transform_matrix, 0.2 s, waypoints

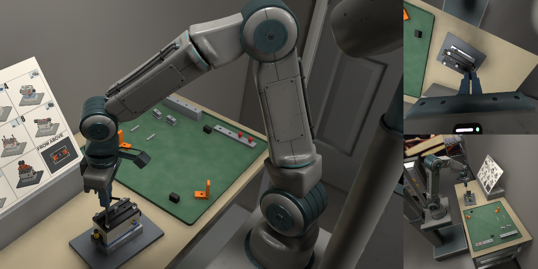R 410 210 198, 0 0 -100, -46 89 0, 4. Base. Camera -101 662 922, 41 -67 -62, -81 -58 8
matrix: -0.889 -0.457 0.001 0.410 -0.457 0.889 0.000 0.210 -0.001 0.000 -1.000 0.198; gripper: 0.004
base: 0.000 0.000 0.000

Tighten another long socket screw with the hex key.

matrix: -0.982 -0.190 0.002 0.410 -0.190 0.982 0.000 0.210 -0.002 0.000 -1.000 0.197; gripper: 0.000
